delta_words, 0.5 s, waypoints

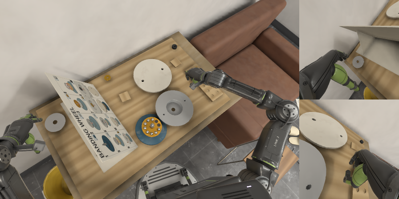R 287 844 485, 0 100 1, -41 0 91, 11, tips 18 29 106, 17 65 108, 6 44 74, -10 40 66, -22 39 59. L -361 684 148, 1 100 0, 22 0 -98, 96, tips 15 12 123, 21 -106 124, 4 -106 125, -13 -107 122, -28 -104 102. Base. Camera 904, 7 91 41, 100 -8 0

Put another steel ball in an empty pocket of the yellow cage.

R right 83 down 14 away 86 cw 12 open 1t500500500i500500500m500500500r500500500l501500500 L right 0 tipaway 0 B500500500
